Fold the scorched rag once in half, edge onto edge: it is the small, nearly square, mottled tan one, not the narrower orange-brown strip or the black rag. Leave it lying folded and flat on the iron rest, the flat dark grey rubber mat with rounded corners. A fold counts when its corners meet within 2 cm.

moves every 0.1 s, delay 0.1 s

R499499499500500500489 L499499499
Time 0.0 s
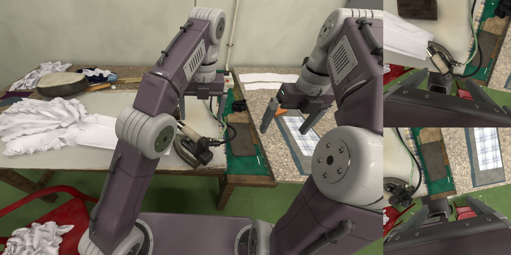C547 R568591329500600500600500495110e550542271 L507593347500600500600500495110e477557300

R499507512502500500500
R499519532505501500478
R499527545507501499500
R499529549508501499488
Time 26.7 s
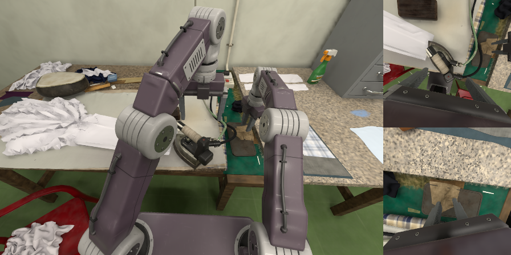C547 R565640379500600499528499404030e555573317 L507593346500600500600500495110e477557300

R499495502500523500500
hold
hold
hold
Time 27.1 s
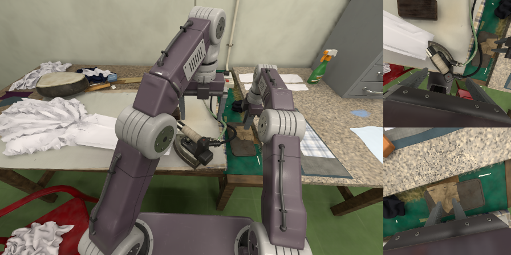C547 R565638380500600500493500400030e555574318 L507593346500600500600500495110e477557300

hold
hold
R506512499500497500500
R512524500500494500500
R512528500
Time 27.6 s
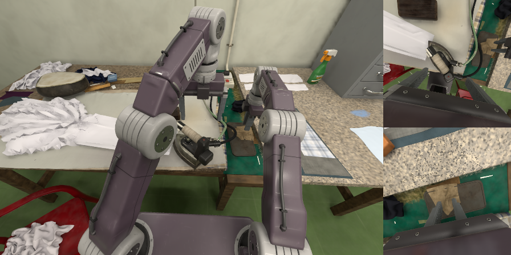C547 R567642381500600499496499400030e556574318 L507593346500600500600500495110e477557300

R507525500501498500500
R502519499
R500512499
R500505499
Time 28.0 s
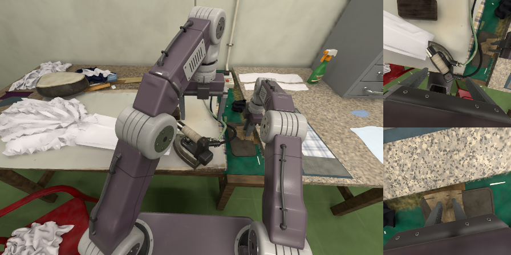C547 R570652381500600500499500400030e558576318 L507593346500600500600500495110e477557300

R500501499
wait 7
R499500499500500500492
hold
R500501499
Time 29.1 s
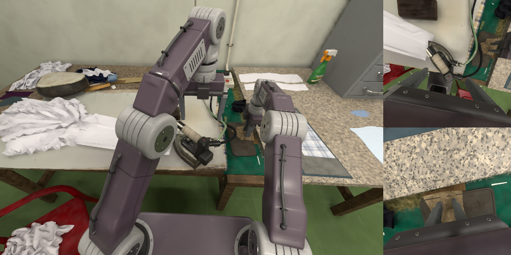C547 R570653381500600500499500400030e558576319 L507593346500600500600500495110e477557300

hold
R500501499500500500492
hold
R499501500500500500494
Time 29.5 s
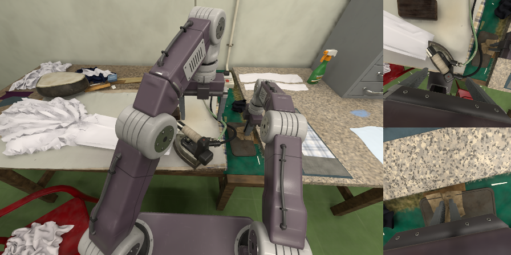C547 R570653381500600500499500400014e558576319 L507593346500600500600500495110e477557300

hold
hold
R500502499500500500495
hold
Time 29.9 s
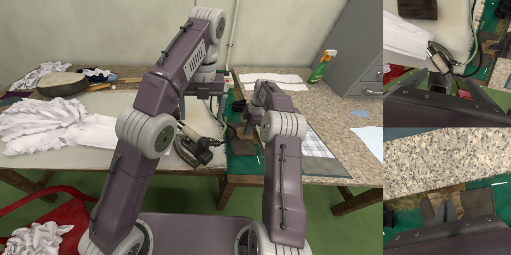C547 R570653381500600500499500400007e558576319 L507593346500600500600500495110e477557301

R500498499
R499487502502500500500
R499476504504500500500
R498468506506500499500
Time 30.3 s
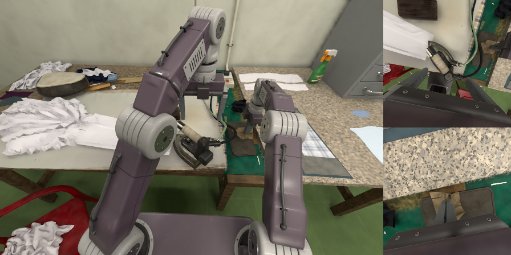C547 R570651381500600501499501400002e558575318 L507593346500600500600500495110e477557300

R498468508509500499500
R497471511513500500500
R497475514516500501500
R497482516518500500500
